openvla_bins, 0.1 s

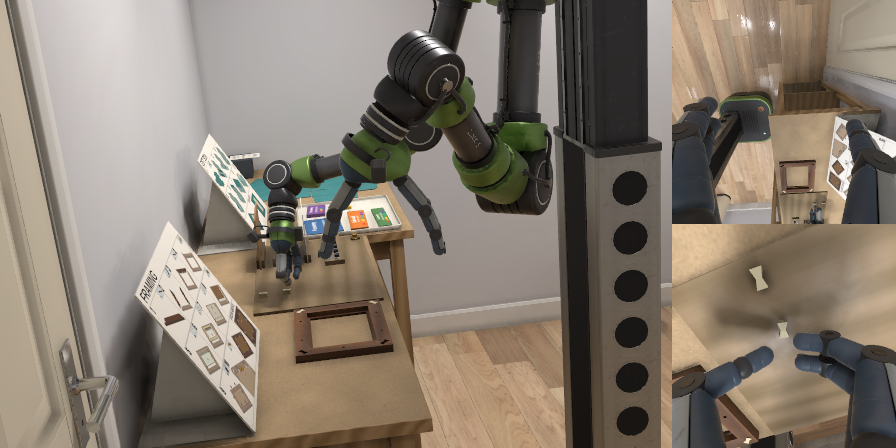R -105 133 1961, 12 93 35, 18 -36 91, 18, tips 0 -18 130, 12 17 131, -12 17 131. L 60 27 1119, 9 96 26, -99 6 10, 126, tips 0 75 145, 12 -74 147, -12 -74 147. Base. Camera 1502, -11 -95 -28

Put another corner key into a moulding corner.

128 128 128 128 128 128 37 128 128 128 128 128 128 128 128 128 128 128 128 128 128 128 255 128 128 128 128 128 128 128 128 128 128 128 128
